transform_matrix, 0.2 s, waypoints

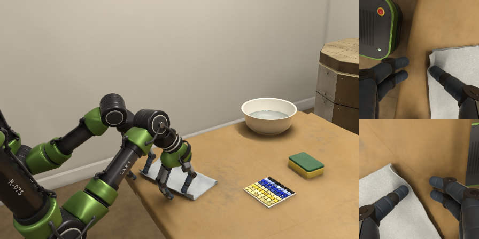R 526 -71 24, -9 -3 -100, -100 1 9, 30, tips 0 -24 145, 12 23 146, -12 23 147. L 469 82 24, -8 -3 -100, 99 15 -9, 30, tips 0 24 146, 12 -23 146, -12 -23 147. Camera 178 -860 656, 39 82 -43, 89 -46 -7
right matrix: -0.005 -0.996 -0.085 0.526 -0.999 0.007 -0.033 -0.071 0.034 0.085 -0.996 0.024; gripper: 0.030; thumb: 0.000 -0.024 0.145; index: 0.012 0.023 0.146; middle: -0.012 0.023 0.147
left matrix: -0.147 0.986 -0.083 0.469 0.989 0.145 -0.035 0.082 -0.022 -0.087 -0.996 0.024; gripper: 0.030; thumb: 0.000 0.024 0.146; index: 0.012 -0.023 0.146; middle: -0.012 -0.023 0.147

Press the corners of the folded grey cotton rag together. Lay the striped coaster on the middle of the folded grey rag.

right matrix: -0.019 -0.996 -0.089 0.535 -0.999 0.022 -0.034 -0.090 0.036 0.088 -0.995 0.023; thumb: 0.000 -0.024 0.146; index: 0.012 0.024 0.146; middle: -0.012 0.024 0.147
left matrix: -0.147 0.986 -0.083 0.465 0.989 0.145 -0.034 0.094 -0.021 -0.087 -0.996 0.025; gripper: 0.031; middle: -0.012 -0.024 0.147
